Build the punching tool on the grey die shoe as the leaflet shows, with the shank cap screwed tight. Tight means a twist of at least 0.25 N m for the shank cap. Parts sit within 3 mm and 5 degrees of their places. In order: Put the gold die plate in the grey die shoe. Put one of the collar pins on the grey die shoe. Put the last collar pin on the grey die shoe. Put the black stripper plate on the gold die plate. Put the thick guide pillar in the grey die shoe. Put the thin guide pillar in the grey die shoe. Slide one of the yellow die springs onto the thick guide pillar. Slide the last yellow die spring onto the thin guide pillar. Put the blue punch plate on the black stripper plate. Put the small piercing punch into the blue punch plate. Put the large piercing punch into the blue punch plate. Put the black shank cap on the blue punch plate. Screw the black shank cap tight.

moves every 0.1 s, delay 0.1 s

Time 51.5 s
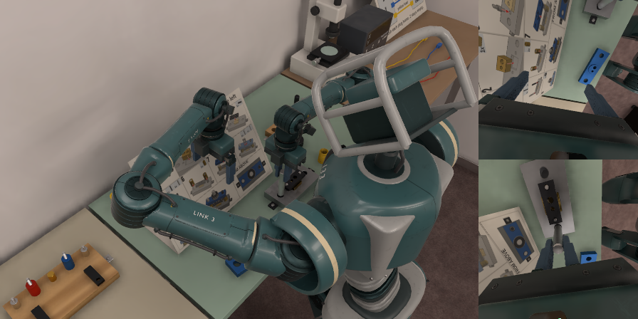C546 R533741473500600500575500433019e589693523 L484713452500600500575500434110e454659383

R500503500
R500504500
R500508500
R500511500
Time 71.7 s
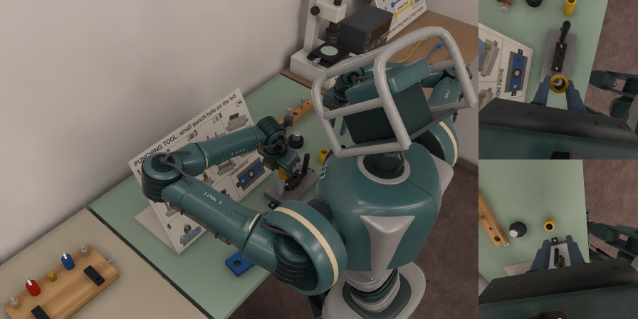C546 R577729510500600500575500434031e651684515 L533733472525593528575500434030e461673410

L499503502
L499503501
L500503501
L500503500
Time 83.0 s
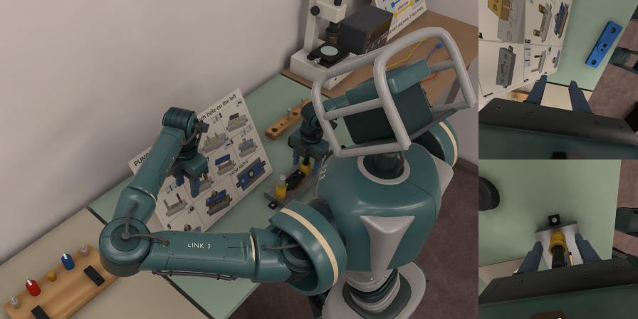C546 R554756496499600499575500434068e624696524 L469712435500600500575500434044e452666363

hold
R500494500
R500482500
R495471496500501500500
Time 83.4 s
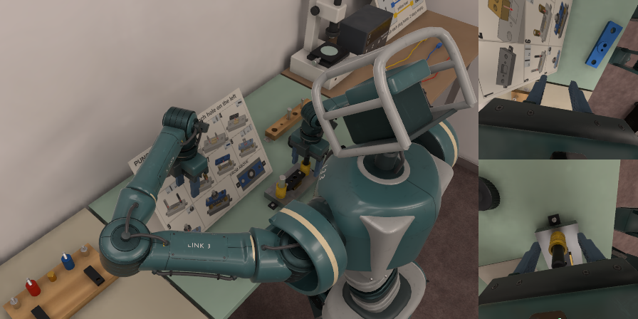C546 R554755496499600499575500434073e624696524 L469712435500600500575500434044e452666363

R487463489500502500500
R476467480500502499500
R466478472500502499500
R461489467500503500500e441497498
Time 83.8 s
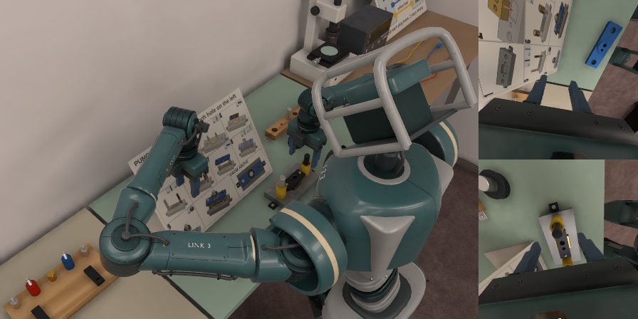C546 R549741491500600500574500432073e615692526 L470712435500600500575500434044e452666363

R460496464500503500500e440497493
R462499462500502500500e442500488
R464500459500502500500
R468500457500503501500
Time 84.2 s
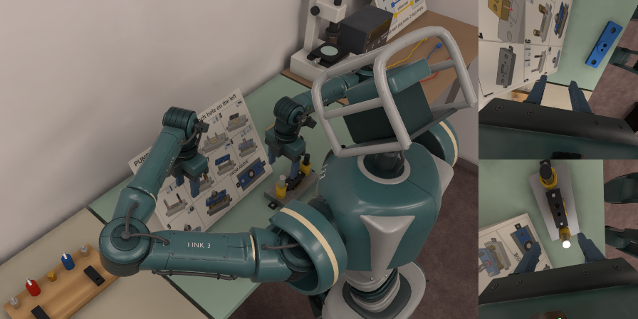C546 R532738476500600500571500430073e589691523 L469712435500600500575500434044e452666363

R473500455
R478500452499502500500
R483500450499503500500
R486501448
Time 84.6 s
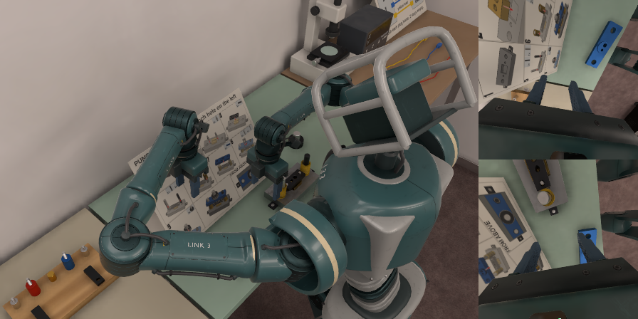C546 R519738456500600500568500427073e567692513 L469712435500600500575500434044e452666363

R489504448500502501500
R491511451500503500500
R492522455500503500500
R494530466
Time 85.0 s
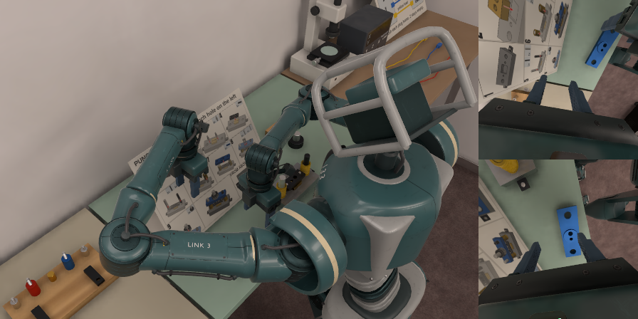C546 R514740433501600500565500424073e551693498 L469712435500600500575500434044e452666363

R497533480499501501500
R499529492499501501500
R500520498500501500500
R500512500
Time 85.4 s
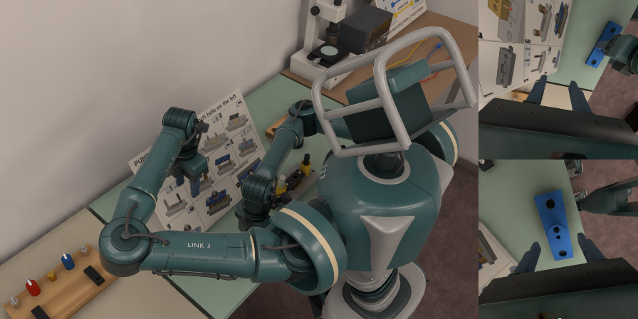C546 R512754423500600500563500423073e547700490 L469712435500600500575500434044e452666363

R500506500
R500503501
R500502501
hold
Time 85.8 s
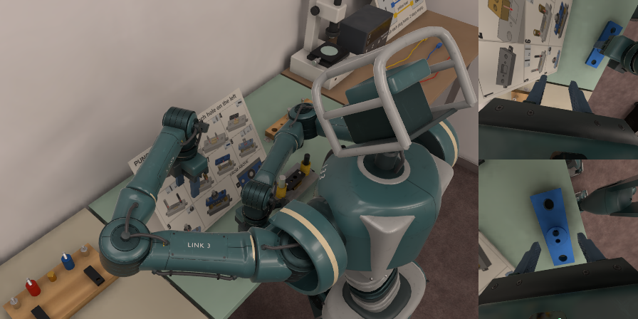C546 R512757423500600500563500422073e547702490 L469712435500600500575500434044e452666363

hold
hold
R502508502
R502517503
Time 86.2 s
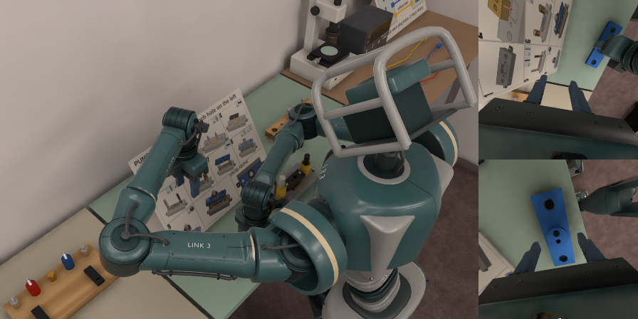C546 R512758424500600500563500422073e547702490 L469712435500600500575500434044e452666363

R502518502
R500514501
R500509500500499500500
R500505500
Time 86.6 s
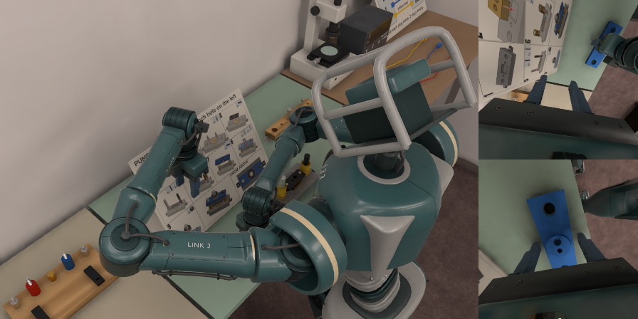C546 R513765424500600500563500422073e549705490 L469712435500600500575500434044e452666363

R500502500
R500501500
hold
hold
R500500500500500500460
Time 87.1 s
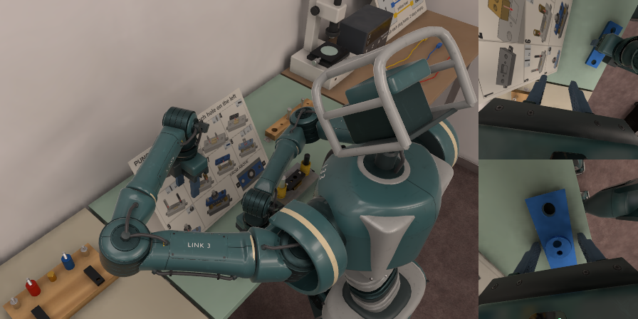C546 R513766424500600500564500423073e549705490 L469712435500600500575500434044e452666363

R500500500500500500460
R500500500500500500460
R500500500500500500460
R500500500500500500460
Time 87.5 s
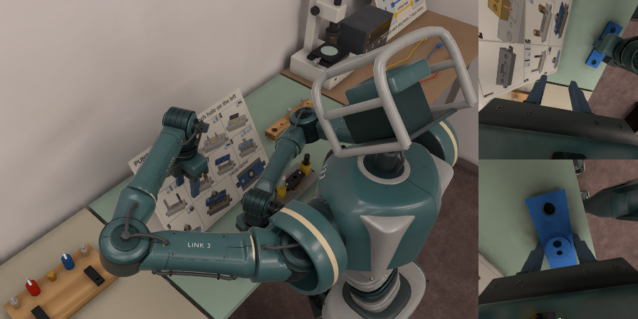C546 R513766424500600500564500423054e549705490 L469712435500600500575500434044e452666363

R500500500500500500490
R500498500500500500490
R500488500500500500490
R500476500
R501462503500498500500
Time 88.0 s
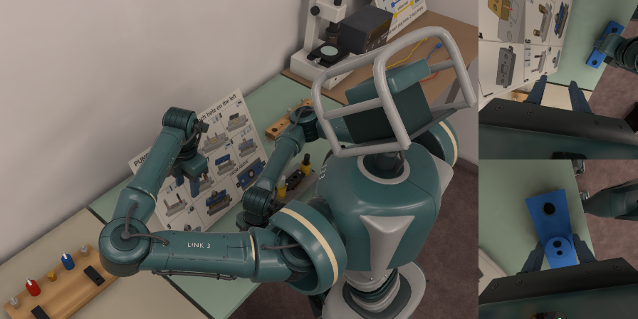C546 R513763425500600500564500423054e548705490 L469712435500600500575500434044e452666363

R503452506500497500500
R506449512499497500500
R510453519500498500500
R514460528500498500500
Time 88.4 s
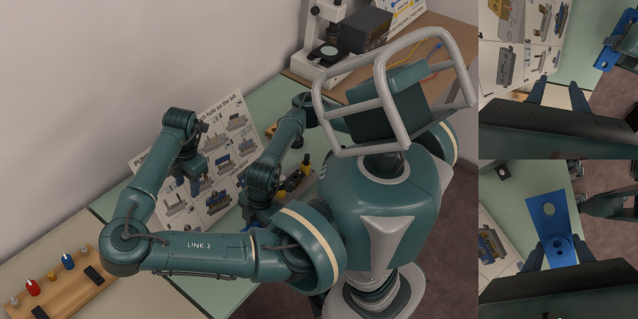C546 R515743428500600500567500426054e549695494 L469712435500600500575500434044e452666362

R517468534500497500500
R520478540500497500500e531481533
R522487544500498500500e538483534
R524494546500498500500e544493533
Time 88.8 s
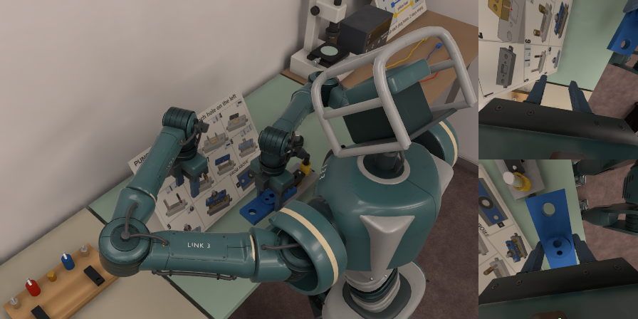C546 R523731444499600500570500428054e559687507 L469712435500600500575500434044e452666362

R524498547500497499500e548499531
R524500547500497499500
R523500546501497500500
R524502547501498500500
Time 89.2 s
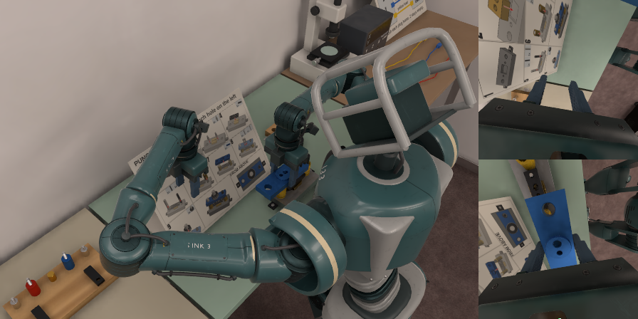C546 R534730464500600499573500431054e579685520 L469712435500600500575500434044e452667362

R523504544500498500500
R519508537500498500500
R514512527501498500500
R508513515
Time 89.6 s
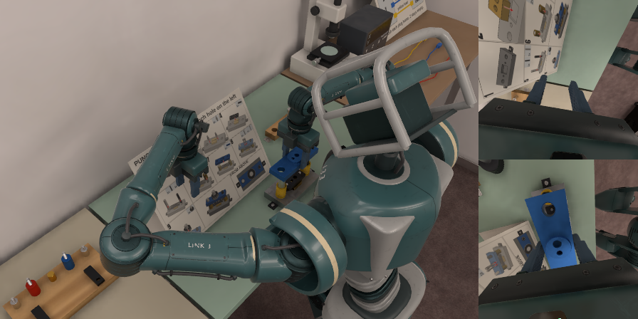C546 R543733482499600500575500434054e602687526 L470712435500600500575500434044e452666362

R502511504
R500507500
R500503500
R500501500
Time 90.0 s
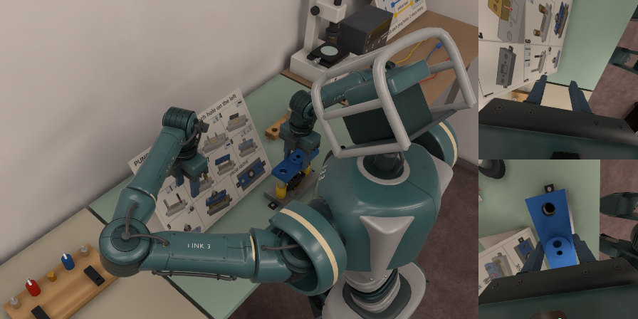C546 R544738484500600500575500434054e606690526 L469712435500600500575500434044e452666362

hold
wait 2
R500500500
R500502500
R500502500
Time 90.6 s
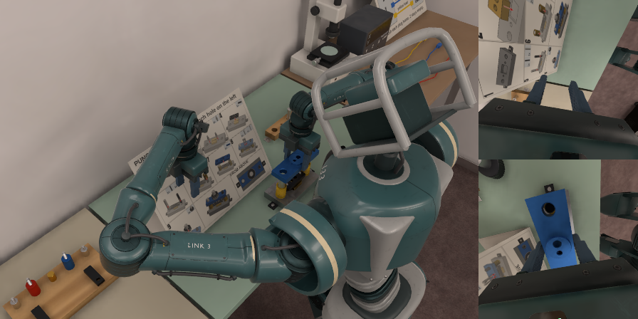C546 R544738484500600500575501434054e606690526 L469712435500600500575500434044e452666363

R500502500
R500503500
R500504500
R500508500
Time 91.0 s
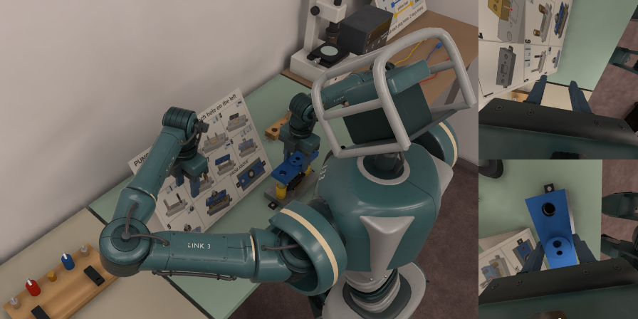C546 R544740485500600500575500434054e606691526 L469712435500600500575500434044e452666363

R500512500
R501514500
R500514500
R500511499
